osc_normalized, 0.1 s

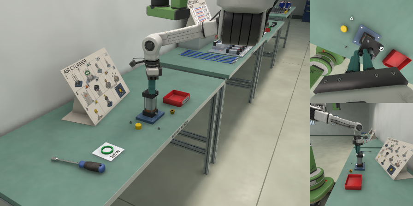R 809 -116 160, 0 0 -100, 81 -58 0, 14. Base. Camera -52 676 684, 65 -61 -45, -68 -73 1

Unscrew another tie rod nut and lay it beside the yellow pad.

[-0.001, 0.003, -0.001, 0.000, -0.001, -0.321, 0.70, 0.000, 0.000, 0.000]
